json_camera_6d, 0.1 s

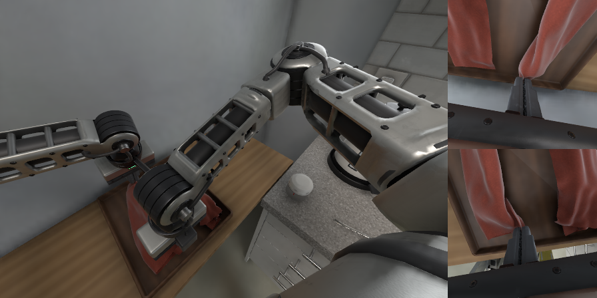R -99 198 370, -12 67 73, 70 -47 54, 2. L -256 81 468, -30 54 79, -70 43 -56, 2. Base. Head -22 45. Camera 449, 0 -71 -71
{"right": {"position": [-0.099, 0.198, 0.370], "rotation": [-0.702, -0.578, 0.416, 0.703, -0.467, 0.537], "gripper": 0.002}, "left": {"position": [-0.256, 0.081, 0.468], "rotation": [0.647, 0.720, -0.250, -0.702, 0.435, -0.564], "gripper": 0.002}, "base": [0.000, 0.000, 0.000], "head": [-0.384, 0.785]}

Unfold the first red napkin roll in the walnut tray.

{"right": {"position": [-0.100, 0.193, 0.362], "rotation": [-0.702, -0.578, 0.416, 0.703, -0.468, 0.536], "gripper": 0.000}, "left": {"position": [-0.256, 0.081, 0.468], "rotation": [0.647, 0.720, -0.250, -0.702, 0.435, -0.564], "gripper": 0.002}, "base": [0.000, 0.000, 0.000], "head": [-0.383, 0.785]}
